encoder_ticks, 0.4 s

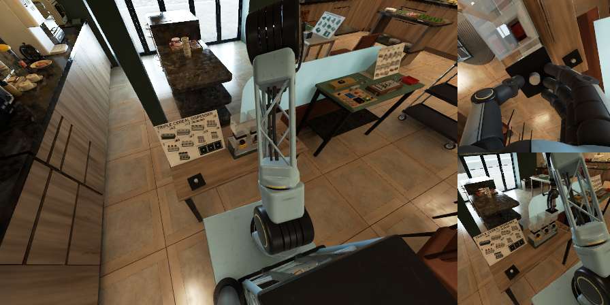R joints 3 37 -35 89 23 62 -19, 701 -330 353, 0 0 -100, 90 -43 0, 37, tips 0 -31 176, 30 28 178, 0 29 178, -30 28 178. Torso joints 555. Base. Camera 11 181 937, 57 -18 -80, -30 -96 0
2087,2467,1646,3058,2309,2751,1833,37,0,-31,176,30,28,178,0,29,178,-30,28,178,555,0,0,2048

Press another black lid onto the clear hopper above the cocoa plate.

2085,2454,1642,3041,2297,2779,1842,37,0,-32,176,30,28,178,0,30,178,-30,28,178,555,0,0,2048
